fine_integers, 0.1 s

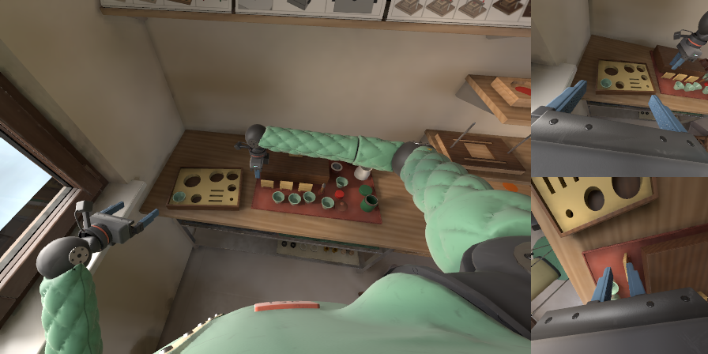R 712 -119 135, 0 1 -100, 94 -35 0, 25. L 532 296 286, 78 -37 -50, -43 -90 0, 110. Base. Head -13 52. Camera 133 -17 865, 59 -14 -79, -22 -97 0
71175,-11855,13540,-25739,-17884,-47,2470,53153,29563,28642,24834,-5668,14263,11000,0,0,0,-2259,9086

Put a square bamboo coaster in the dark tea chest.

70963,-15458,12403,-25752,-17904,32,2270,53155,29524,28652,24837,-5661,14263,11000,-1,6,0,-2237,9082
